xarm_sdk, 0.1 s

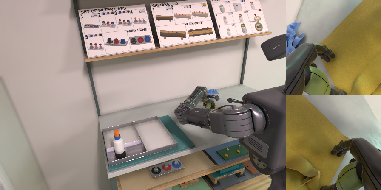R 389 -179 15, -1 1 -100, 72 -69 -1, 74, tips 15 5 125, 24 91 125, 6 96 124, -10 40 66, -21 39 59. L 564 -50 15, 0 2 -100, -47 88 1, 76, tips 15 -5 125, 24 -97 124, 6 -95 124, -10 -40 66, -22 -39 59. Base. Camera -406 671 699, 88 -23 -41, -28 -95 -9
right.set_servo_cartesian([389.3, -178.7, 15.0, -179.4, 0.0, 46.5])
right.set_gripper_position(654)
right.move_thumb(14.6, 4.5, 124.6)
right.move_index(23.9, 91.3, 125.5)
right.move_middle(6.0, 95.6, 124.3)
right.move_ring(-10.0, 39.9, 65.8)
right.move_little(-20.9, 39.1, 59.3)
left.set_servo_cartesian([563.9, -49.7, 15.0, 179.2, 0.5, -152.3])
left.set_gripper_position(674)
left.move_thumb(15.0, -4.6, 124.6)
left.move_index(23.8, -96.5, 124.4)
left.move_middle(6.1, -94.8, 124.3)
left.move_ring(-9.7, -40.3, 66.4)
left.move_little(-21.5, -39.3, 59.5)
base.move(0.0, 0.0, 0.0)

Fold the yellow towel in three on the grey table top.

right.set_servo_cartesian([388.9, -178.8, 13.0, -179.0, 0.0, 46.4])
right.set_gripper_position(624)
right.move_thumb(15.5, 8.5, 124.6)
right.move_index(23.9, 90.4, 125.7)
right.move_middle(6.0, 93.6, 125.3)
right.move_ring(-10.1, 40.4, 66.4)
right.move_little(-21.3, 39.5, 59.2)
left.set_servo_cartesian([562.9, -48.9, 12.7, 178.8, 0.4, -152.3])
left.set_gripper_position(624)
left.move_thumb(15.0, -8.6, 124.6)
left.move_index(23.8, -90.5, 125.4)
left.move_middle(6.0, -92.8, 125.3)
left.move_ring(-9.7, -40.3, 65.4)
left.move_little(-21.1, -39.7, 58.7)
base.move(0.0, -0.2, 0.0)
